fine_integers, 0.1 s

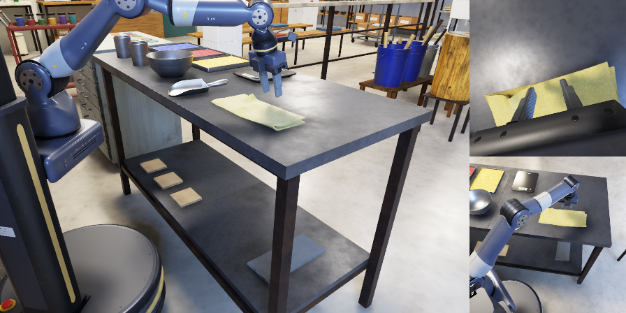R 162 -671 941, 19 -18 -97, -70 -72 0, 44. Camera -834 -723 1234, 88 14 -46, 16 -99 0
16188,-67074,94149,28003,-11388,3677,4443

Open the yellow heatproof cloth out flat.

16481,-67218,92559,27994,-11235,3744,4443
